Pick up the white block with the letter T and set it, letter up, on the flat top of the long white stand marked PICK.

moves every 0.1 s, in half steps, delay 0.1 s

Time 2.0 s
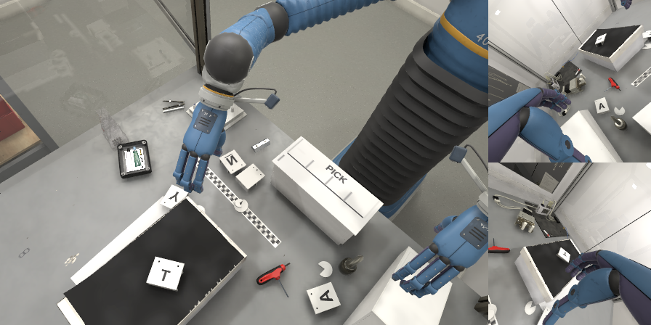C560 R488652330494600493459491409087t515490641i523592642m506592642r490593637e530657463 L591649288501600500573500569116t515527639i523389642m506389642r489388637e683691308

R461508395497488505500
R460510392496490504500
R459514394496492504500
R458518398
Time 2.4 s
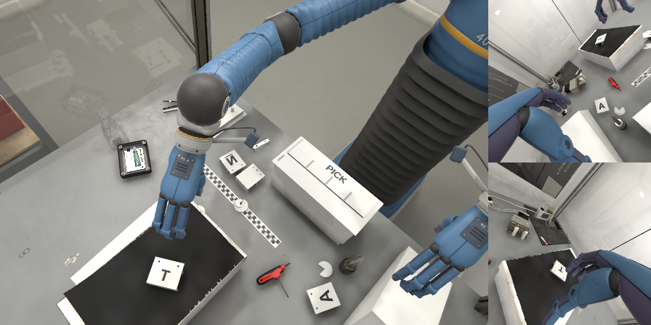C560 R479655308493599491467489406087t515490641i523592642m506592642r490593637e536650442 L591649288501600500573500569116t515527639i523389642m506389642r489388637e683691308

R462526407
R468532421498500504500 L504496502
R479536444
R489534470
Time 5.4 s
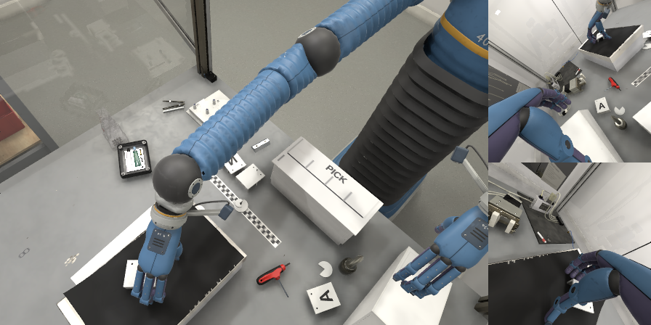C560 R469677285492599491468489406078t515496642i523588642m506589642r490591637e554635409 L591649288500600500573500569116t515527639i523389642m506389642r489388637e683691308

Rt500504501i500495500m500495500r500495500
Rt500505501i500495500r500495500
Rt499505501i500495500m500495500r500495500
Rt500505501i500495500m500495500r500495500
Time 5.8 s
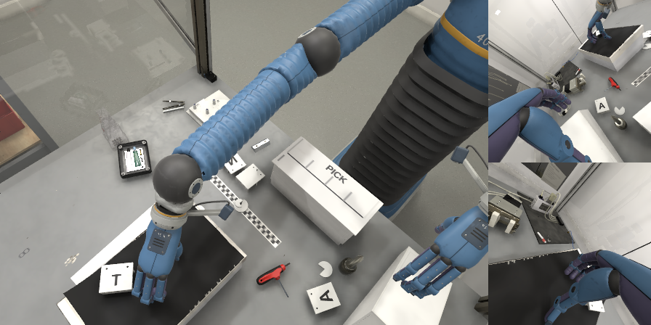C560 R469677285492599491468489406073t515497642i523585642m506585642r490586637e554635409 L591649288500600500573500569116t515527639i523389642m506389642r489388637e683691308

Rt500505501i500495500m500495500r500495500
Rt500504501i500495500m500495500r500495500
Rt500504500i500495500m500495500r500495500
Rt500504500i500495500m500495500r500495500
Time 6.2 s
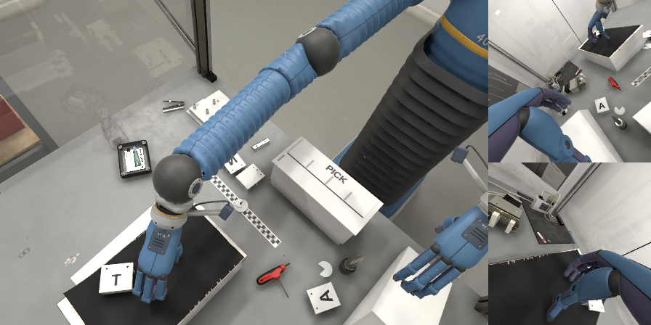C560 R469677285492599491468489406061t515503643i523578642m506579642r490580637e554635409 L591649288500600500573500569116t515527639i523389642m506389642r489388637e683691308

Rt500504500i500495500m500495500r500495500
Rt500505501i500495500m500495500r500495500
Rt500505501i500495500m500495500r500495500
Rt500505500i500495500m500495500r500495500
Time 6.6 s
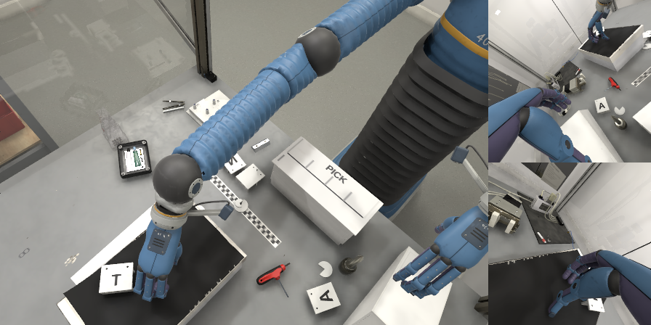C560 R469677285492599491468489406048t515508644i523572642m506572642r490573637e554635409 L591649288500600500573500569116t515527639i523389642m506389642r489388637e683691308

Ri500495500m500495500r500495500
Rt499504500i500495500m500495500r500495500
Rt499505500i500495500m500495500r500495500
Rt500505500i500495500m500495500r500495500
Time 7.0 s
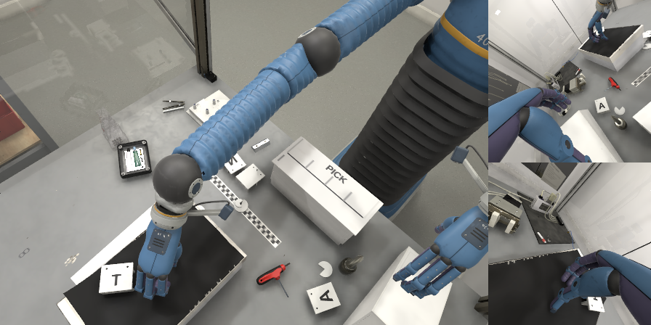C560 R469677285492599491468489406036t515514644i523565642m506566642r490567637e554635409 L591649288500600500573500569116t515527639i523389642m506389642r489388637e683691308

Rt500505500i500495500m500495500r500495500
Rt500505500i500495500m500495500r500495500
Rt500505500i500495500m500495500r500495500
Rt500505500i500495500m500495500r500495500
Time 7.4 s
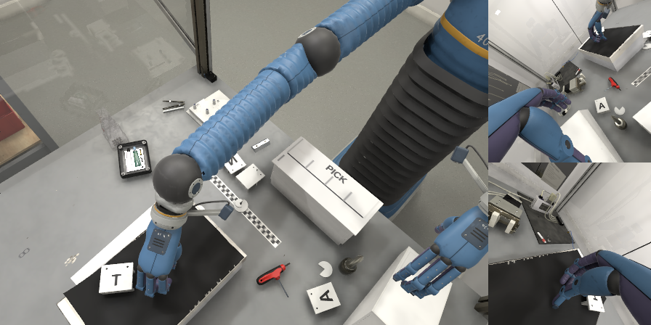C560 R469677285492599491468489406023t515521644i523558642m506559642r490560637e554635409 L591649288500600500573500569116t515527639i523389642m506389642r489388637e683691308

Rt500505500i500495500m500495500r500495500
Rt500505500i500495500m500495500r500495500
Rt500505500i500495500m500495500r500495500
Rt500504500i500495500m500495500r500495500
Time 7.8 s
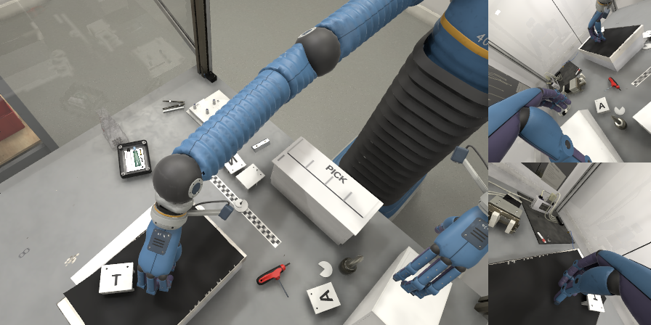C560 R469677285492599491468489406010t515527644i523552642m506552642r490554638e554635409 L591649288500600500573500569116t515527639i523389642m506389642r489388637e683691308

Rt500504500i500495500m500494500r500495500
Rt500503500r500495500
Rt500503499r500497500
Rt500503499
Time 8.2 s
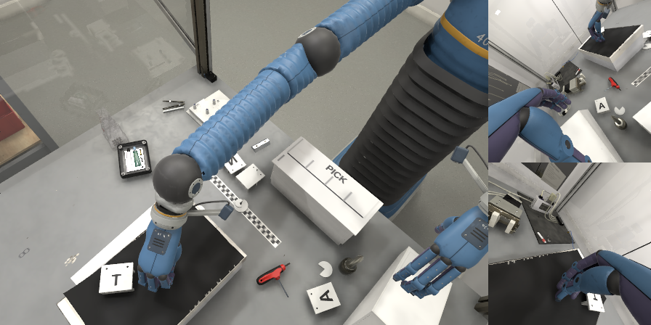C560 R469677285492599491468489406000t515532644i523546643m506545642r490547638e554635409 L591649288500600500573500569116t515527639i523389642m506389642r489388637e683691308

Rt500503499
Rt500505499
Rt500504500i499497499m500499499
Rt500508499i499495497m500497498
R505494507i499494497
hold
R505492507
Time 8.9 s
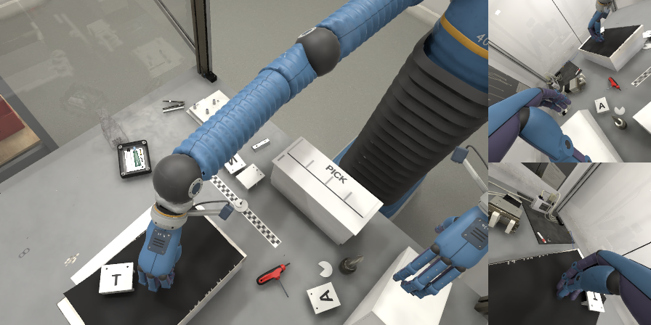C560 R469677285492599491468489406000t515536643i523545642m506545642r490546638e554635409 L591649288500600500573500569116t515527639i523389642m506389642r489388637e683691308

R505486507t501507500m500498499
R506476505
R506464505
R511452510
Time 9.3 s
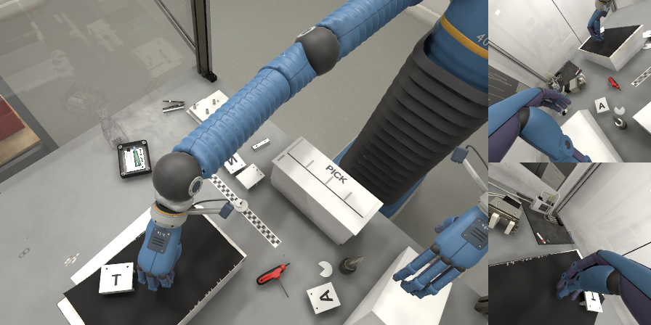C560 R469675285492599491468489406000t515536644i524545642m506545642r490546638e553635409 L591649288500600500573500569116t515527639i523389642m506389642r489388637e683691308

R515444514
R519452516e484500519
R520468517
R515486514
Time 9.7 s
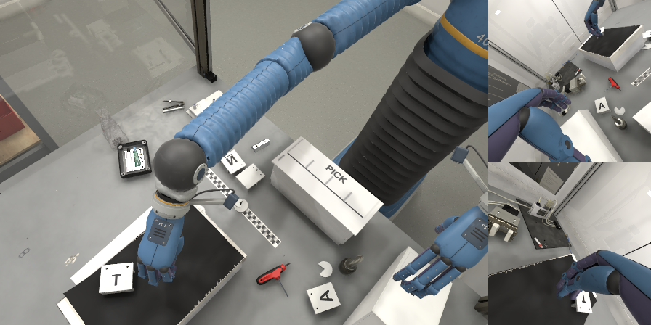C560 R472665286492599491468489406000t515536644i524545642m506545642r490546638e550635414 L591648288500600500573500569116t515527639i523389642m506389642r489388637e683692308

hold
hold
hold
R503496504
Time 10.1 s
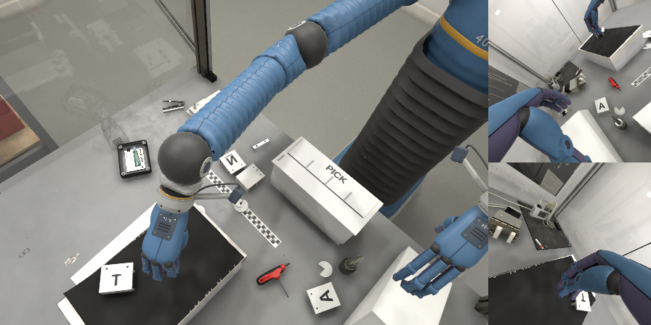C560 R473664288492599491468489406000t515536644i524545642m506545642r490546638e548637417 L591648288500600500573500569116t515527639i523389642m506389642r489388637e683692308

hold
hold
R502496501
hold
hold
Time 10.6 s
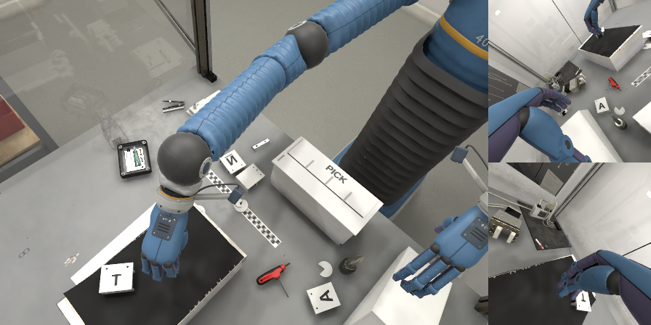C560 R473664287492599491468489406000t515536644i524545642m506545642r490546638e548637416 L591649288500600500573500569116t515527639i523389642m506389642r489388637e683692308

hold
R501496503496504498500t500501501i500502501m500503501r499506502
R498496499495508497500t500474503i502524505m500524505r499528505
R493498496492514494500t499448498i504551503m501548503r499553503
R490498493488520492500t500442493i502555499m500556498r501552498
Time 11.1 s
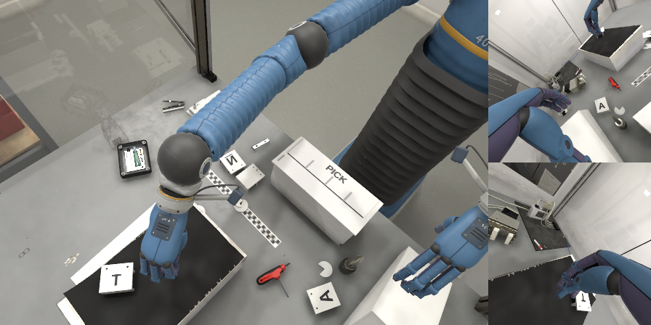C560 R473664287493599490466488407007t515531646i524553644m506553645r489556641e548637416 L591649288500600500573500569116t515527639i523389642m506389642r489388637e683692308

R488500492485526490500t501464493i497533497r501531496
R484500492484530487500t501484495i496517496m499518496r501514496
R479500492482530486500r500506498
R479498492482530486500
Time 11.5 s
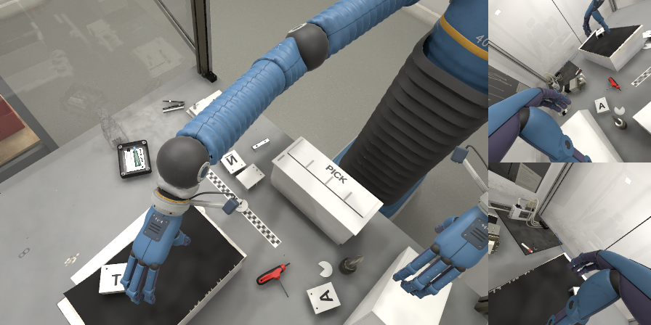C560 R470665284498598481449483416116t515475640i524607644m506609643r490608639e549638416 L591649288500600500573500569116t515527639i523389642m506389642r489388637e683692308

R480502495481532488500
R479500496481532488500
R476502499481532488500
R476500499482530486500
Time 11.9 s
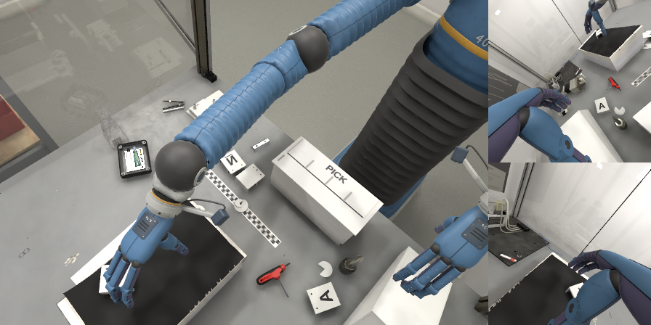C560 R465665281502595469430479432116t515473639i523611642m506611642r490612638e549640415 L591649288500600500573500569116t515527639i523389642m506389642r489388637e683692308

R478502500484530487500
R477502502484532487500
R476504503481532488500
R474504507481532488500
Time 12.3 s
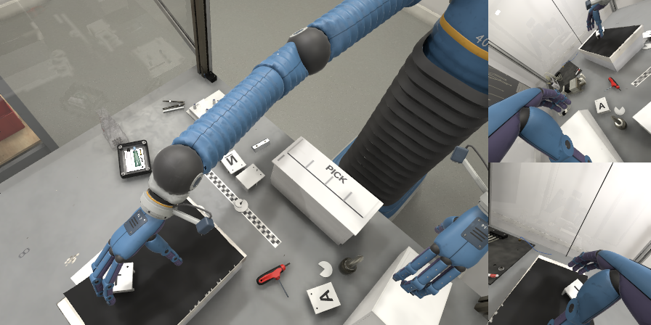C560 R460666280502590457415479452116t515473639i523611642m506611642r490612638e550640414 L591649288500600500573500569116t515527639i523389642m506389642r489388637e683692308

R473504509484530487500
R475502510484530487500e515478479
R479500510485528490500
R483502512487524491500
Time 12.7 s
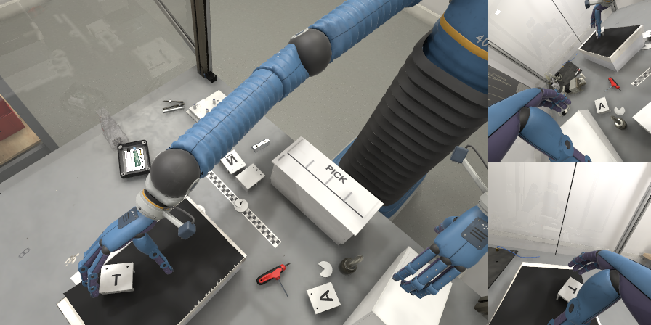C560 R453667280500584446405484475116t515473639i523611642m506611642r490612638e550640414 L591649288500600500573500569116t515527639i523389642m506389642r489388637e683692308

R488504510490518493500
R492500507494512495500
R499496506496506498500
hold
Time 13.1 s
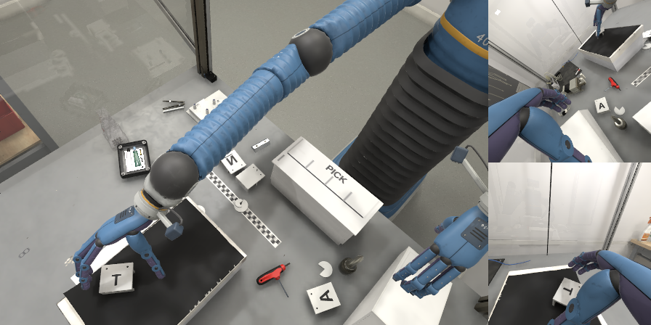C560 R449668280497580440401488489116t515473639i523611642m506611642r490612638e551639413 L591649288500600500573500569116t515527639i523389642m506389642r489388637e683692308

hold
hold
R504494504
hold
hold
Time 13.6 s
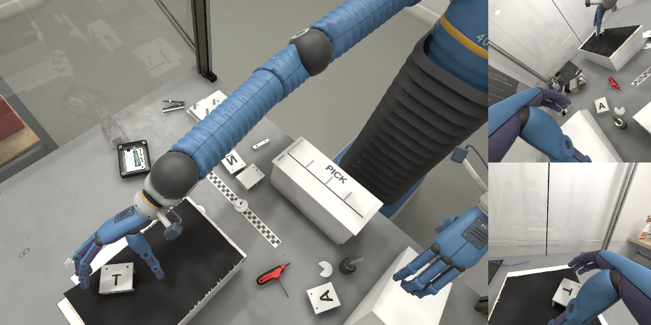C560 R449668280496579439401488490116t515473639i523611642m506611642r490612638e551640414 L591649288500600500573500569116t515527639i523389642m506389642r489388637e683691308

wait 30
R506504505
R506514505
R506526505
R504528504
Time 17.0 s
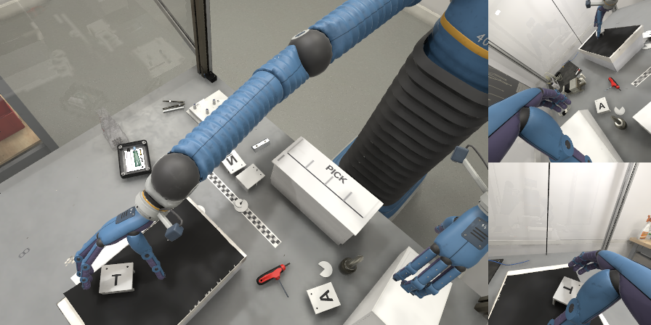C560 R449670280496580440401488490116t515473639i523611642m506611642r490612638e551641414 L591649288500600500573500569116t515527639i523389642m506389642r489388637e683691308

R504526506
R505518507t500502501i500497500m500497500r500497500
R511508505502502501500
R513500505506502501500t500504502i500499500m500499500r500499500
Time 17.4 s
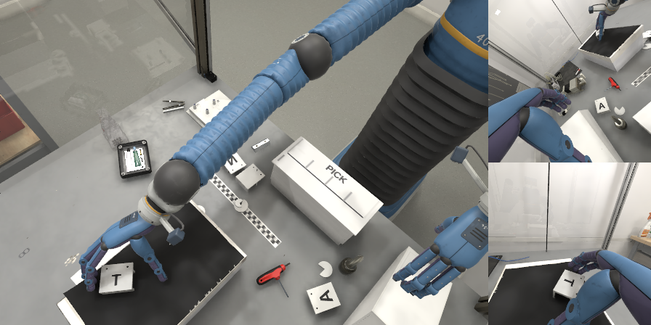C560 R449676281496580439401488490116t515474639i523610642m506610642r490611638e551644414 L591649288500600500573500569116t515527639i523389642m506389642r489388637e683691308

R521494504511500501500i500497500m500497500r500497500
R527490505514500503500i500498500m500499500r500494500
R534492504517502502500t500507502i500493500m500495500r500495500
R537492503520504501500t500504501i500498500m500497500r500499500
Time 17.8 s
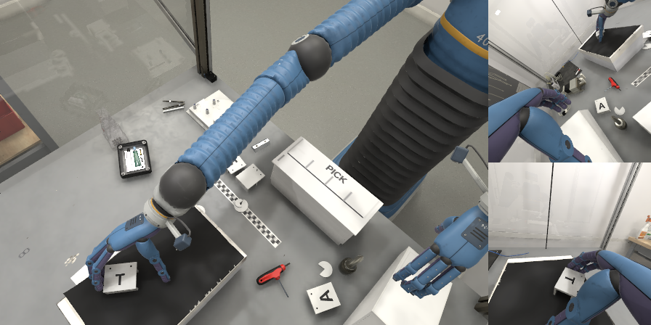C560 R452677281495583445401487490114t515478640i523606642m506607642r490606637e552645414 L591648288500600500573500569116t515527639i523389642m506389642r489388637e683691308

R539492502520504501500t500504500i500496500m500495500r500498500
R539494502521502502500t500501500i500499500m500499500r500495500
R539496502521502502500t500505501i500495500m500498500r500494500
R539494502521502502500t499501500i500499500m500498500r500499500
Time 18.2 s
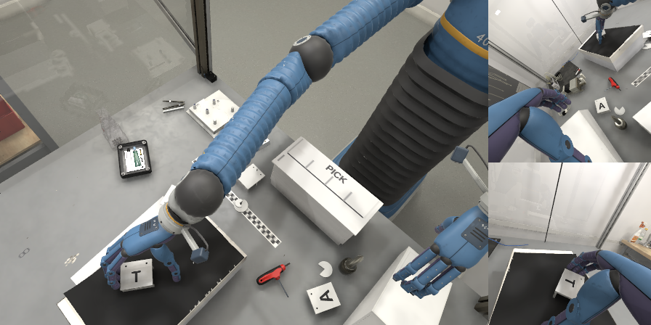C560 R460677281492590458401487491104t516483642i523602642m506603642r490602637e553644412 L591649288500600500573500569116t515527639i523389642m506389642r489388637e683691308

R538496504521502502500t499503499i500496500m500495500r500498500
R537496503520502501500i500495500m500495500r500495500
R535496502518502500500t500501501m500495500r500495500
R529496501516502499500t500503501i500495500m500495500r500495500
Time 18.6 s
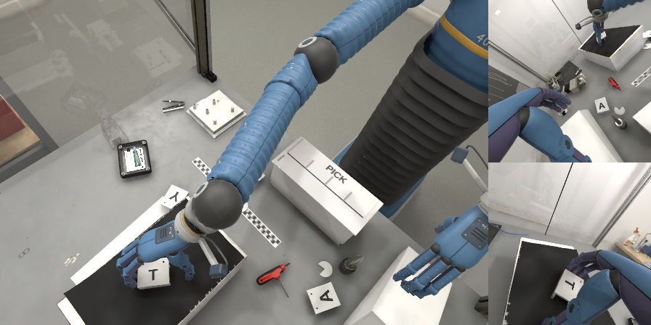C560 R467677282491595471401488491095t515488641i523597642m506598642r490597637e555642409 L591649288500600500573500569116t515527639i523389642m506389642r489388637e683691308

R521496504513502500500t500505500i500495500m500495500r500495500
R514496503510500503500i500495500m500495500
R509496505m500496500
R504496504502500501500
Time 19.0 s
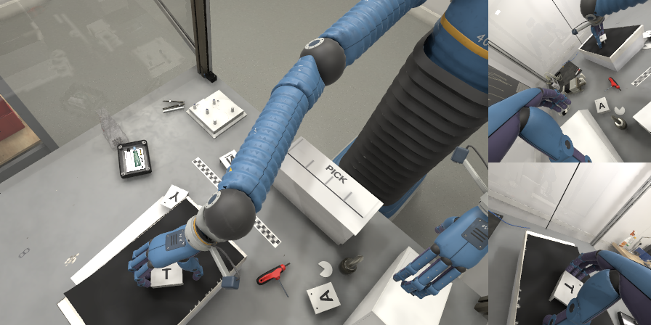C560 R471677282490598481401488490084t515492642i523591642m506592642r490591637e558640405 L591649287500600500573500569116t515527639i523389642m506389642r489388637e683691308

Rt500502497
Rt500502501i500498500m500499500
Rt500505502i500495500m500497500
Rt500498499i500501500m500501500
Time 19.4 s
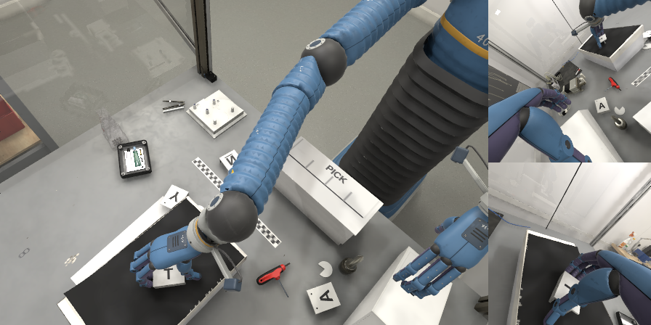C560 R472677282490598482401488490081t515493642i523589642m506589642r490590637e558640405 L591649287500600500573500569116t515527639i523389642m506389642r489388637e683691308

Rt500502499i500499500m500499500
R501496507t500506501i500497500m500498500
hold
Rt500498499i500503500m500501500
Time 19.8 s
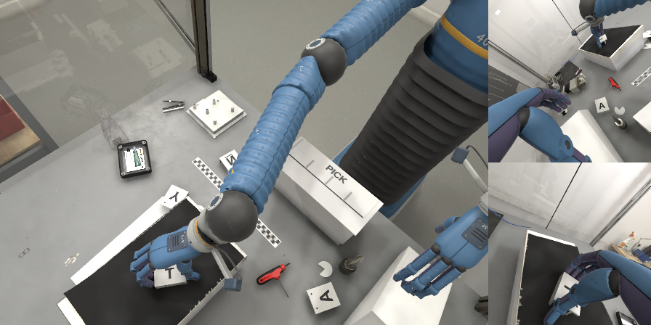C560 R472677282490598482401488490076t515495643i523586642m506588642r490590637e558640405 L591649287500600500573500569116t515527639i523389642m506389642r489388637e683691308

hold
Rt500496498m500502500
hold
Rt500502500i500496500m500496500r500497500
Rt500505501i500495500m500495500r500495500
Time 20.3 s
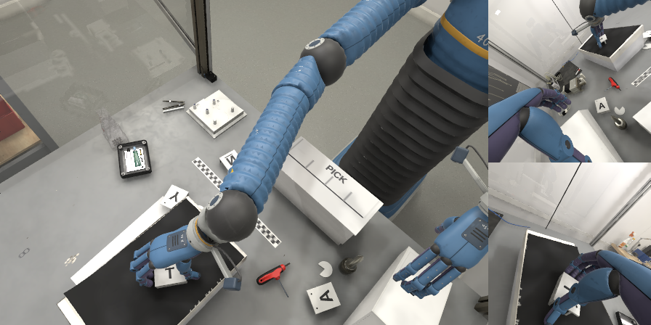C560 R472677282490598482401488490079t515494642i523589642m506588642r490590637e558640405 L591649288500600500573500569116t515527639i523389642m506389642r489388637e683691308

Rt500505501i500495500m500495500r500495500
Rt500505501i500495500m500495500r500495500
Rt500499500i500495500m500501500r500495500
Rt500502501i500499500m501500500r500499500
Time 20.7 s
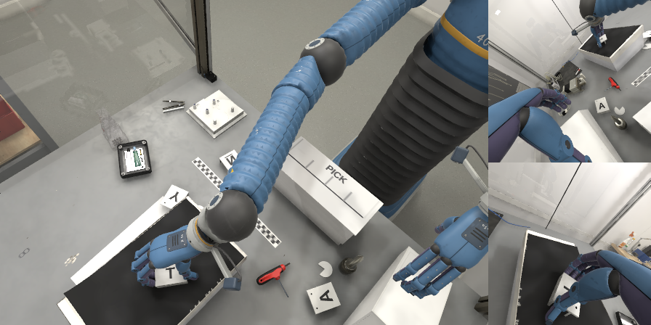C560 R472677282490598482401488490070t515498642i523583642m506583642r490584638e558640405 L591649288500600500573500569116t515527639i523389642m506389642r489388637e683691308

Rt500508502i500498500m500499500
Rt500511502m500497499
Rt500509502i500497500
Ri500495499
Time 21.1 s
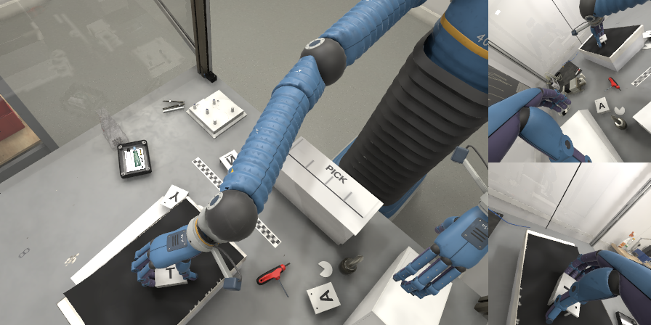C560 R472677282490598482401488490069t515500643i523583643m506584642r490585638e558640405 L591649288500600500573500569116t515527639i523389642m506389642r489388637e683691308

Rt499506501m500497500
Rr500498500
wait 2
R502494505
R500490504
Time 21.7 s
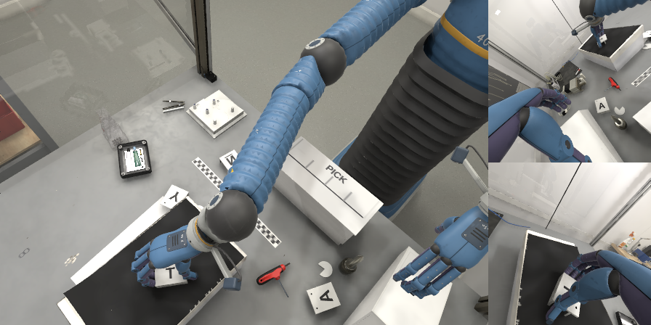C560 R472677282490598482401488490069t515499643i523583642m506584642r490585638e558640405 L591649288500600500573500569116t515527639i523389642m506389642r489388637e683691308

R500482504
R503470504
R505458507t501507502i499496500
R511446510
